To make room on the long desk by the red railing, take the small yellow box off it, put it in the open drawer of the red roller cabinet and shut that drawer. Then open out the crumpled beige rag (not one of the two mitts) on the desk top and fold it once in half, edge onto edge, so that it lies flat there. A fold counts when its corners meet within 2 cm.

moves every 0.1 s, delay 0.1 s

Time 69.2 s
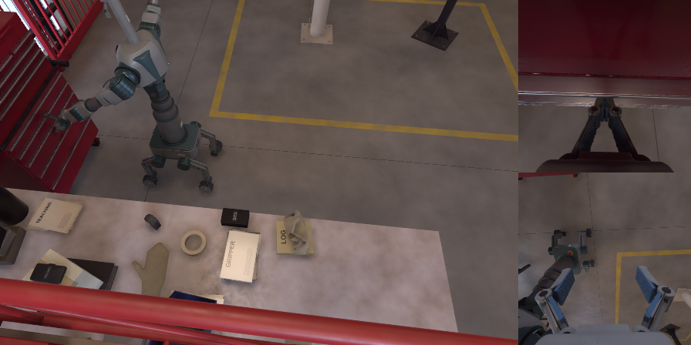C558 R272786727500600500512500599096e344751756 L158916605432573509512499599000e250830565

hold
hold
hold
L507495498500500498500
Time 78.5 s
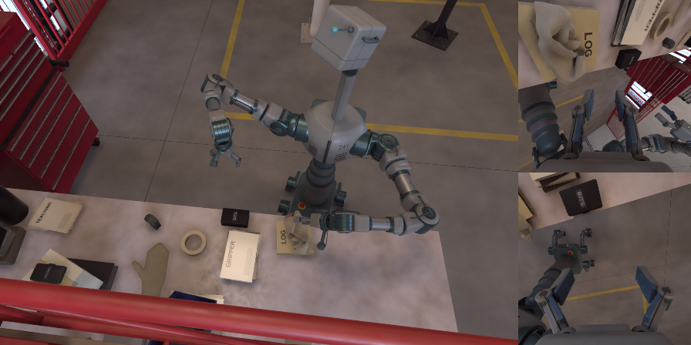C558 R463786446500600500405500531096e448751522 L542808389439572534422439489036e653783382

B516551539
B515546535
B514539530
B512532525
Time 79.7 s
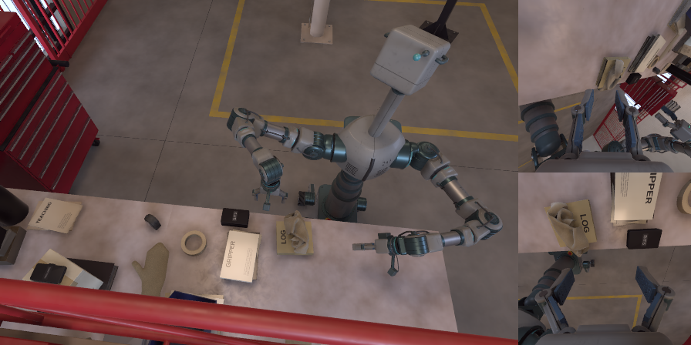C558 R504786405501600500401501513096e475752477 L592808364434572523425439475036e702783377

hold
hold
hold
hold
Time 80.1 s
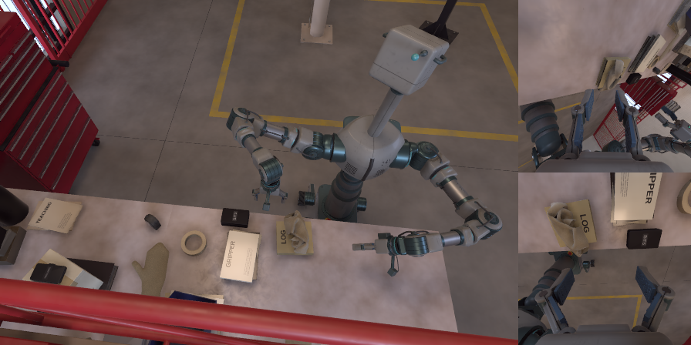C558 R504786405500600500401500513096e476751477 L592808364434572523425439475036e703783377

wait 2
R500499501
R497500502499502499500
R493501502499503498500e497507504
R489503502498504497500e497509505
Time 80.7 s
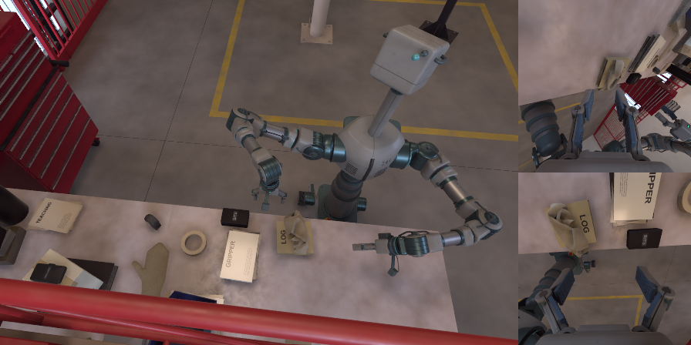C558 R503787405502600499401502515096e475752478 L592808364434572523425439475036e703783377

R487505502498505496500e496512506
R485507502498506496500e495516506
R484510501498506495500e494520505
R484513499498506494500e493525504
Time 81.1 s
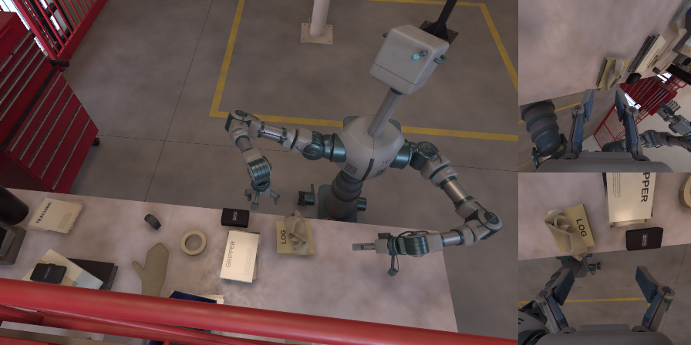C558 R497790406508600496403508522096e473759481 L592808364434572523425439475036e703783377

R486516498498506494500e493528501
R488519495499505494500e494527496
R492521492500504493500e494530491
R496522488500503494500e494532486
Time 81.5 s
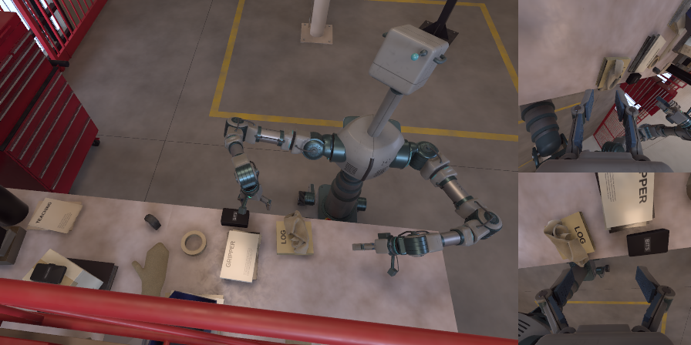C558 R491798403518598493406519529096e470770482 L592808364434572523425439475036e703783377

R500522484500501495500e495533480
R505521480500499495500e497533474 Le498501498
R510520477501498497500e497530470
R514516473501497499500e500523465
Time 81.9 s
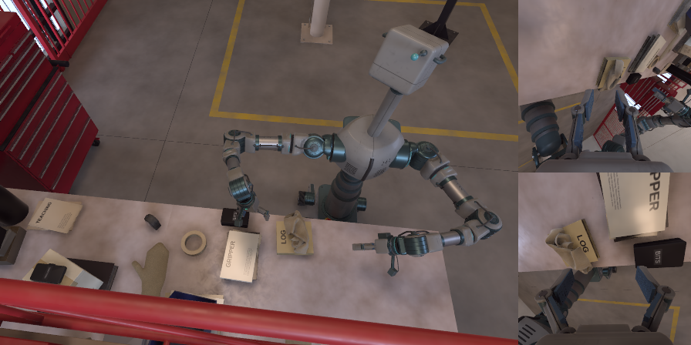C558 R491808395527596493409528530096e468783475 L592808364434572523425439475036e703783377

R517513472501496500500e503517461
R518509472501495502500e504509463
R519505472501494504500e506503461
R519502473500494506500e507498463
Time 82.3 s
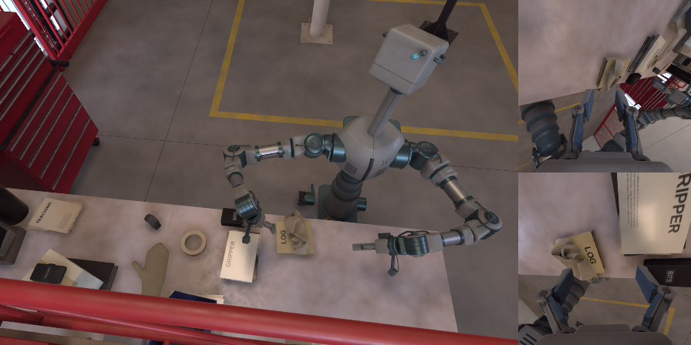C558 R497814383526597497407526525096e469790460 L592808364434572523425439475036e703783377

R518498474500495507500e508492466
R516495477500495508500e509489468
R514493480500496509500e509488472
R512492483500496509500e509487476
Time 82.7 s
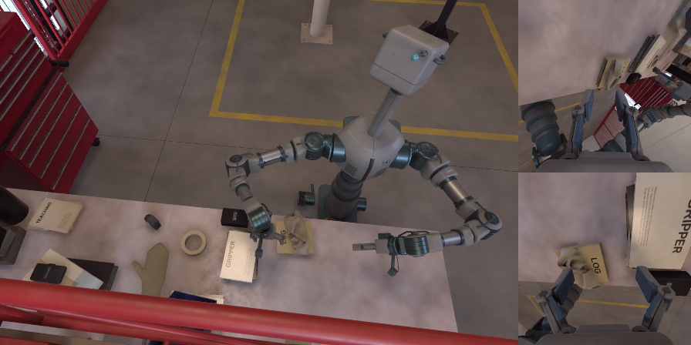C558 R504813371516599500403515517096e472787445 L592808364434572523425439475036e703783377

R509491485499497508500e509488478
R507491488499498507500e508486483
R505493492499499506500e507489486
R503493494499499505500e505491491
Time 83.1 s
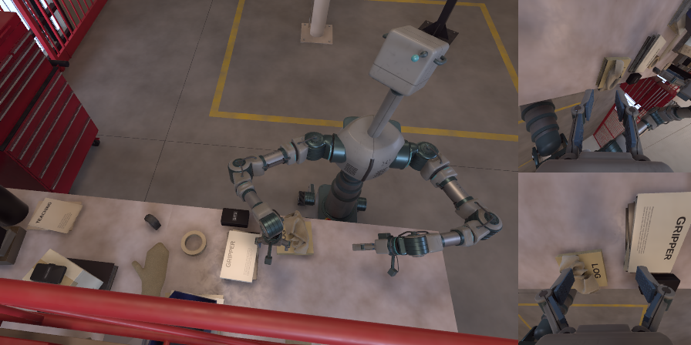C558 R507810365504600501401504513096e476781436 L592808364434572523425439475036e703783377

R502495497
R502496499500500502500
R501498501500500501500
R501498501
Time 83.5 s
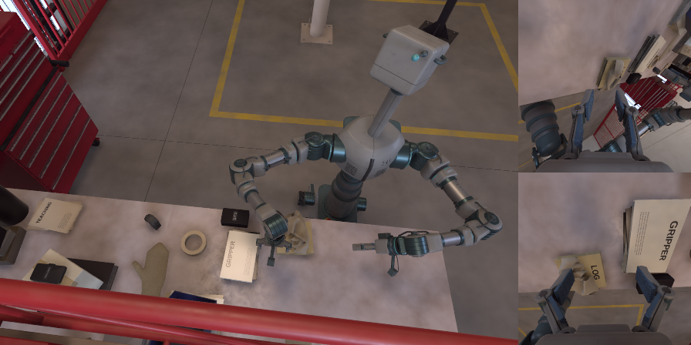C558 R508809363500600500401500513096e477778434 L592808364434572523425439475036e703783377

hold
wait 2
R502498501
R503497502
hold
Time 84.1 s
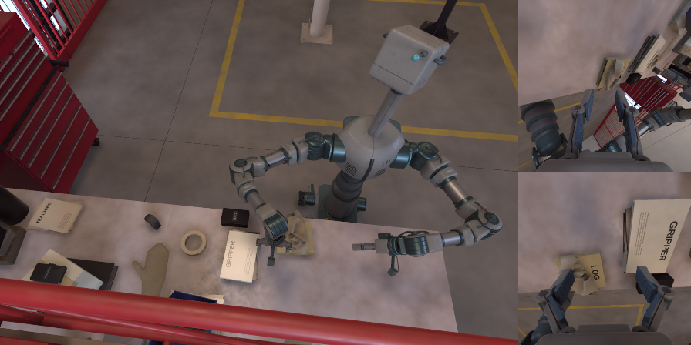C558 R508809363500600500401500513096e477778434 L592808364434572523425439475036e703783377

hold
hold
R501498501 L495502502
R501498501500500500482 L487507502
R501498501 L476513503
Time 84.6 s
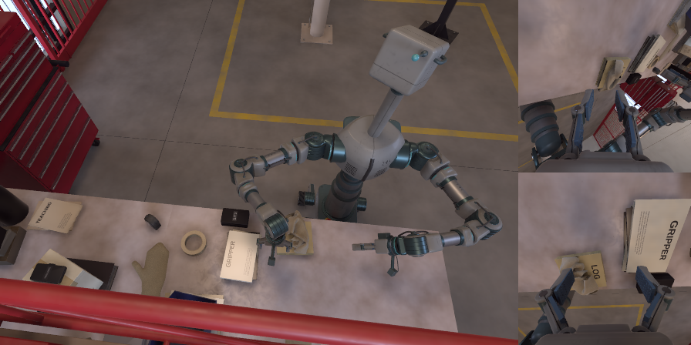C558 R508809364500600500401500513096e477778434 L591808364434572523425439475036e702783377

R501498501500500500467 L466518504
L458523505
R501498501499500500481 L454525505
L453526506e456510492
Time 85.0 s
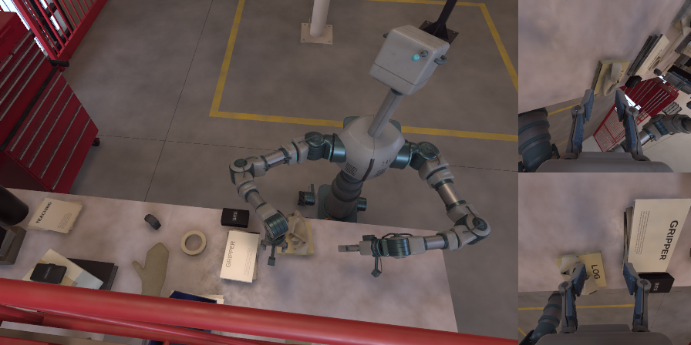C558 R508809364500600500401500513062e477778434 L577816365435572523424439476036e690786373

R501498501500500500481 L455525506e457510495
L460524505e462512498
L468523505500499501500e468513500
L478521504e477513501
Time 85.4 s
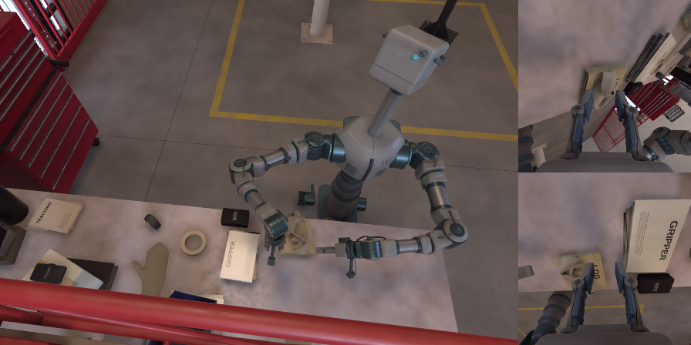C558 R508809364500600500401500513035e477778434 L558828367435572523424439476036e672790371

L487517503
R502498501 L494512503
L498506502
L500502502
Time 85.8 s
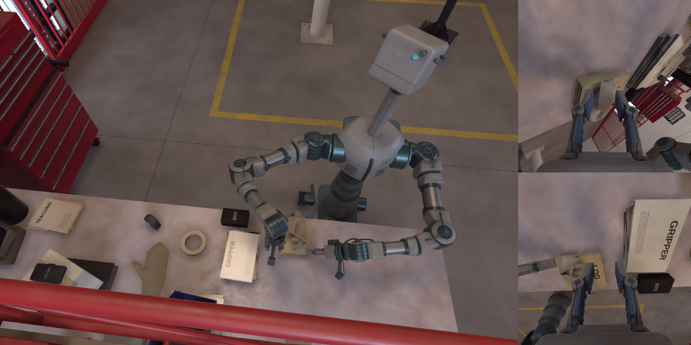C558 R508809364500600500401500513035e477778434 L551836368434572523425439475036e666795371

hold
hold
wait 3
L502498500
hold
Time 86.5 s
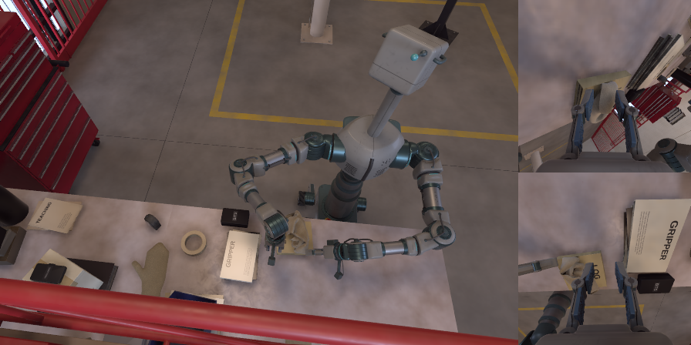C558 R508809364500600500401500513035e477778434 L550837368434572523425439475036e665795371

hold
hold
L499500502
L496501502
L493503503499499500500
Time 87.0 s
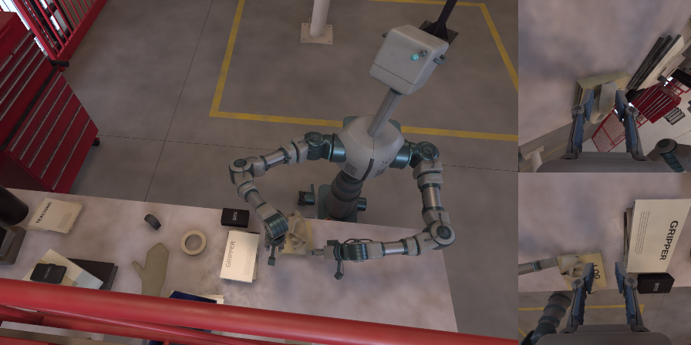C558 R508809364500600500401500513035e477778434 L550837368434572523425439475036e665795371

L491504504
L490503505
L490500505
L491499504
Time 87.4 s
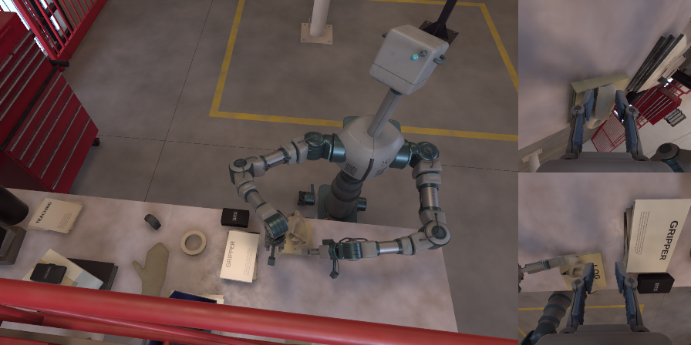C558 R508809364500600500401500513035e477778434 L546839370434572522425439475036e661796371

L494498503
hold
L500498501
hold
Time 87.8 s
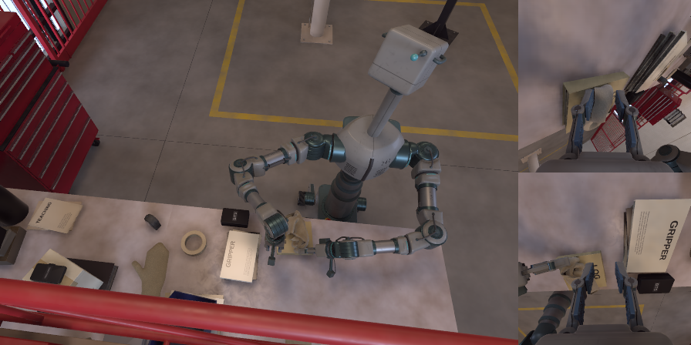C558 R508809364500600500401500513035e477778434 L543839370434572522425439475036e658796372

L501498501500500500464
hold
hold
hold
hold
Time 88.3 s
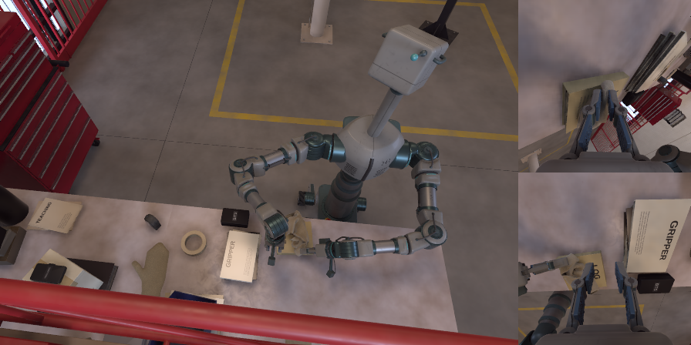C558 R508809364500600500401500513035e477778434 L543839370434572522425439475002e658796372

hold
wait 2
L501495501500499499500
L501490501500498499500
L501483501501496498500
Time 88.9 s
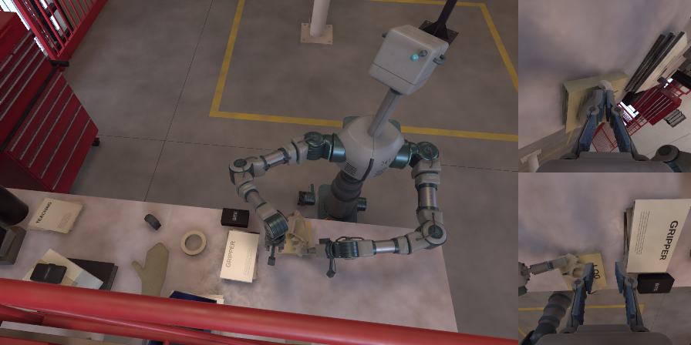C558 R508809364500600500401500513035e477778434 L543839370434572521425439474002e658795372

L502477501502494496500
L502470501502492495500
L502464501502491494500
R502497501501501499500 L504458499502489492500
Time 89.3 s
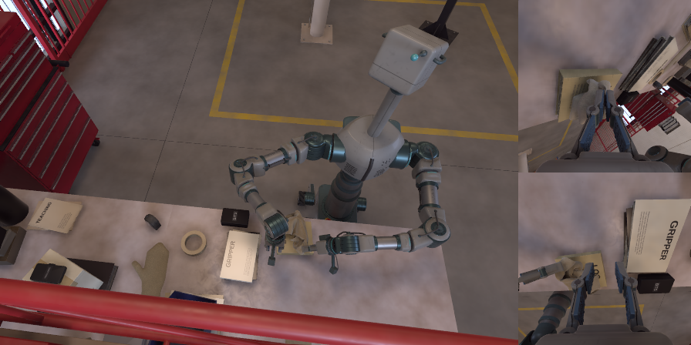C558 R508809364500600500401500513035e477778434 L543830370436575517424444467002e658787371

R503496500502503498500 L507456498503488491500
R503494499503505496500 L511456497503487491500
R504493498504507495500 L515456496503486491500
R505491497505508494500e504500494 L519457494503485490500e499462509
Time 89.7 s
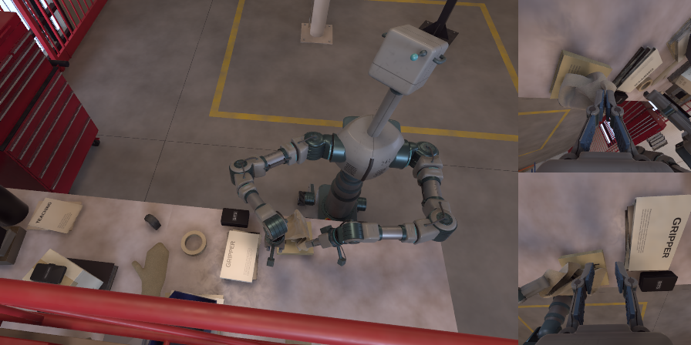C558 R509808363504600503401503517035e478778432 L546812369444582509426454451002e657771373

R506490497506510493500e506494490 L522458493504485490500e501464510
R506489496507511491500e507490489 L524458493504485490500
R506488495507512491500 L526459492503485490500
R508489495507513491500 L528460491503485489500
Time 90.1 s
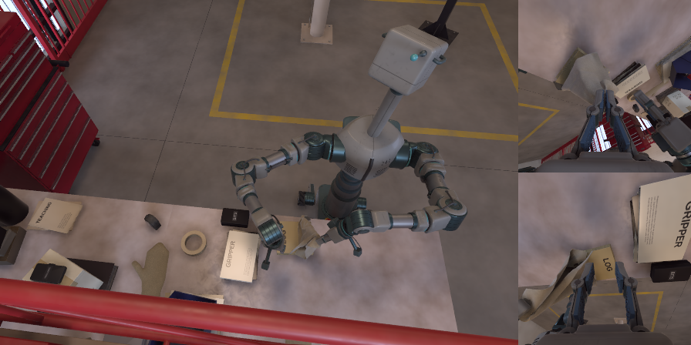C558 R511804361516598510406512531035e480775429 L554795366454589502433467433002e658755377

R509491496508513490500 L529464490504485490500
R511493495508512490500 L530469489503486491500
R513496494507512490500 L531474488503487491500
R515499494507513490500 L532480488503489491500
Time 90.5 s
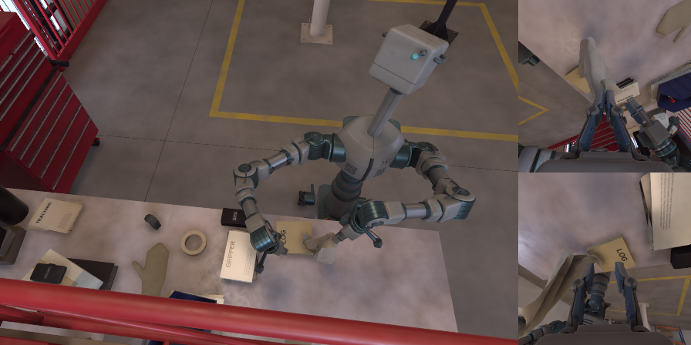C558 R514801359532593517416520550035e483775425 L566779362467594497446479419002e661744381

R517500493508514490500 L533485487503490492500
R519503493508513490500 L535490485502490493500
R521506492508513490500 L537494484502491494500
R522506492508514490500 L537496484502492494500
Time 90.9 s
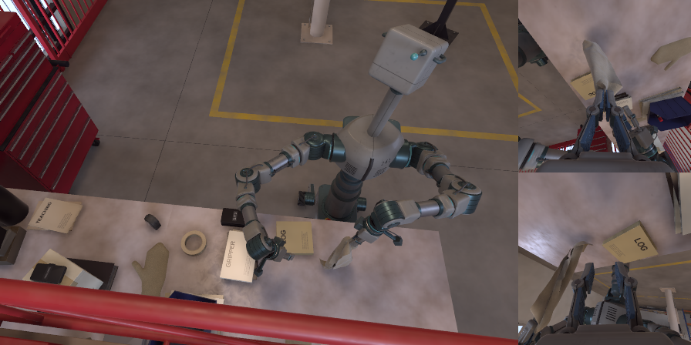C558 R521802355549585519430525567035e484777422 L580773356479598497458488410002e665740383

R522506492508514489500 L536496485502492494500
R522506492508513489500 L536495485501492494500
R522506492508513489500 L536495485501492494500e509498502
R522506492508514489500e501510498 L536495485502491494500e508498503
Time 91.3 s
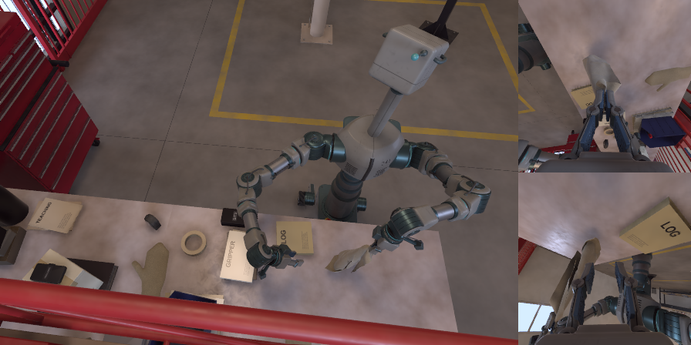C558 R530805351565573518449525582035e485782420 L595771348487599497468493405002e672740383

R521506492508514489500e501513498 L536496486502491494500
R522506492507514490500 L533497487501493495500
R524508493507514490500 L530499488501494496500
R526508494507513490500 L526502491501494496500
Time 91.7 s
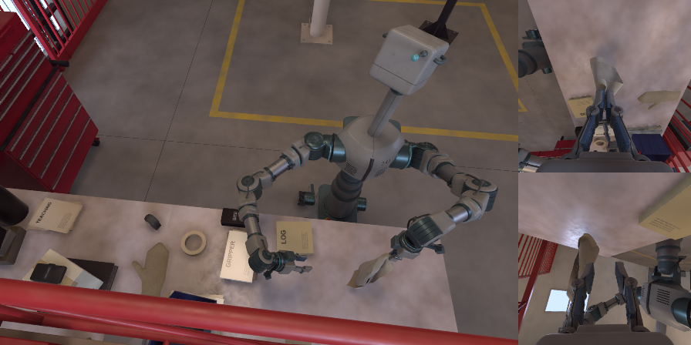C558 R539808347579560512471520593035e485787420 L609770342495600499480498402002e677739385

R528509495507513490500 L521505493501495496500
R530510495507513490500 L516507495
R531511496507512490500 L512509497500498499500
R531510497506511491500 L508510499
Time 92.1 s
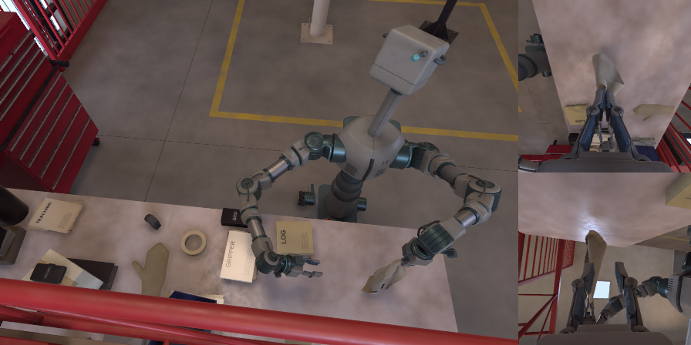C558 R550813344588547502492512599035e484794421 L618772338500600500486500401002e681740384

R529510498506510492500 L505511501
R524508498505508493500 L504509501
R519507499503507495500 L503507501
R514504500502505497500 L503504501
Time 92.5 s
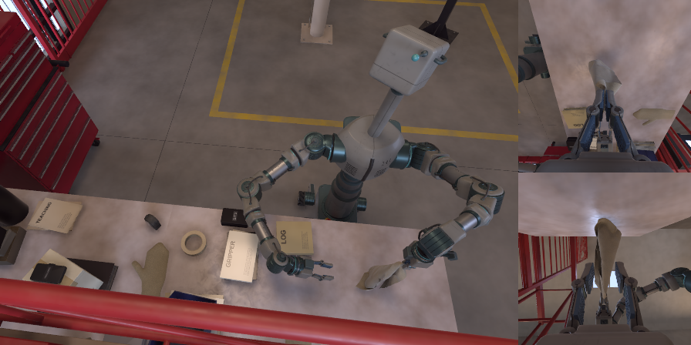C558 R562818342593536493507503600035e485799422 L620777337500600500487500401002e684742383

R509502501501503498500 L502502501
R505500500
R502499501500501499500
L501499502
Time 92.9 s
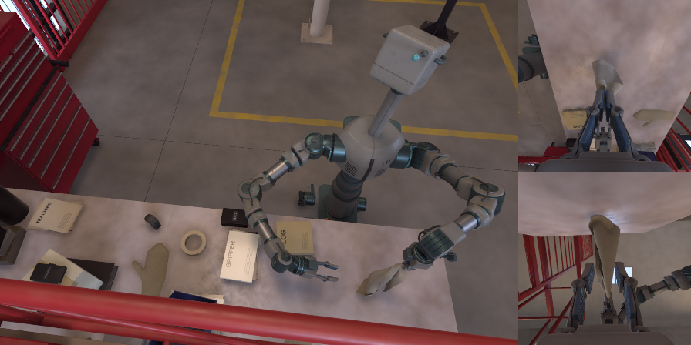C558 R566820341594533489512500599035e485801422 L621779337500600500487500401002e684743383

hold
hold
hold
hold
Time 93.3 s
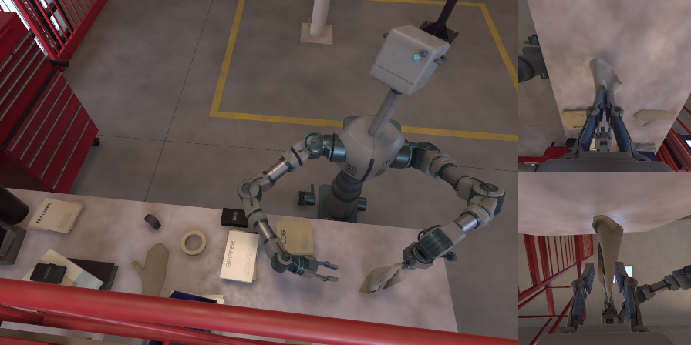C558 R566820341594533488512500599035e485802423 L621779337500600500487500401002e684743383

hold
hold
hold
hold
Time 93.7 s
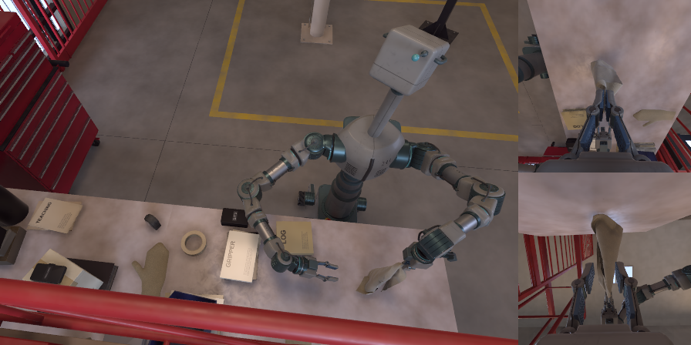C558 R566820341594533488512500599035e485802423 L621779337500600500487500401002e684743383

hold
hold
hold
hold
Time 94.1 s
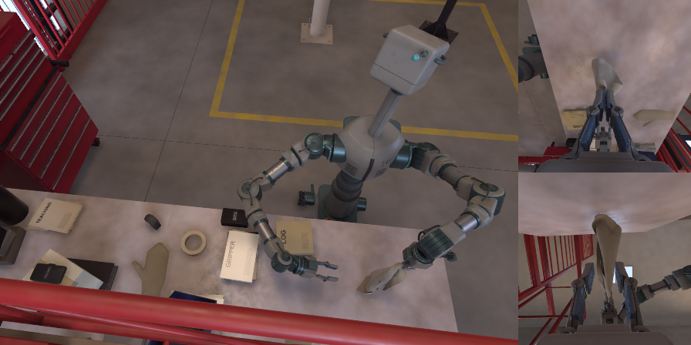C558 R566820341594533488512500599035e485802423 L621779337500600500487500401002e684743383

hold
hold
hold
hold
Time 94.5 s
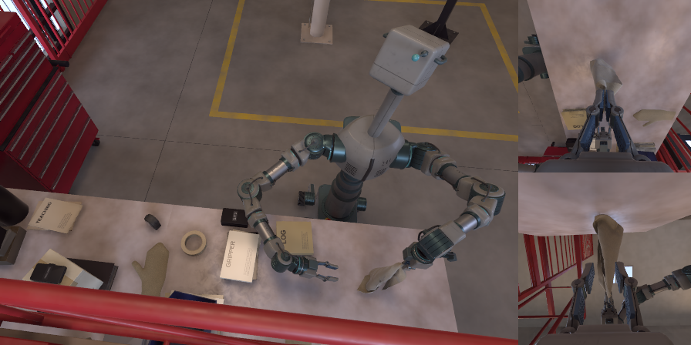C558 R566820341594533488512500599035e485802423 L621779337500600500487500401002e684743383

hold
hold
hold
hold
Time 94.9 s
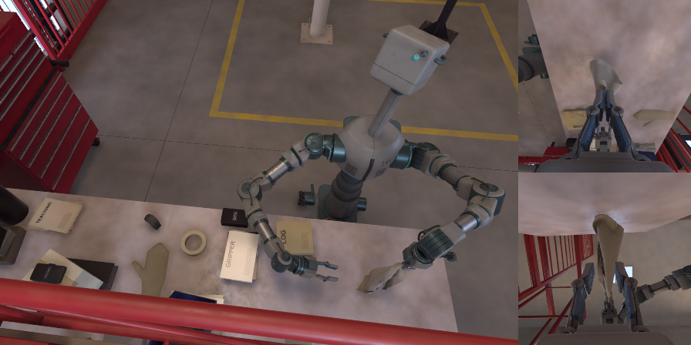C558 R566820341594533488512500599035e485802423 L621779337500600500487500401002e684743383

hold
hold
hold
hold
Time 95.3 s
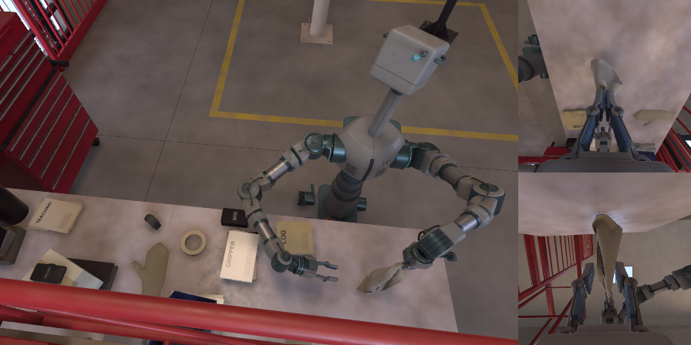C558 R566820341594533488512500599035e485802423 L621779337500600500487500401002e684743383

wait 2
R506499499
R512499496500499500503e508499489
R521500493500499500503
R528500490500499499496
